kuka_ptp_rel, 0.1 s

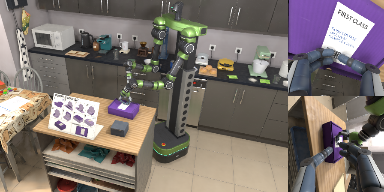R joints -2 1 115 27 -109 -45, 507 -43 171, 37 82 -43, 36 30 88, 16, tips 0 -17 145, 12 16 147, -12 15 147. L joints -10 19 87 16 -68 155, 630 98 75, 0 0 -100, 83 -55 0, 9, tips 0 13 130, 12 -13 131, -12 -13 130. Torso joints 728. Base. Camera 1416 1689 1249, -45 -73 -52, -86 51 4

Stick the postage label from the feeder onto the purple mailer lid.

R: GRIP(16.3)
L: GRIP(10.1)
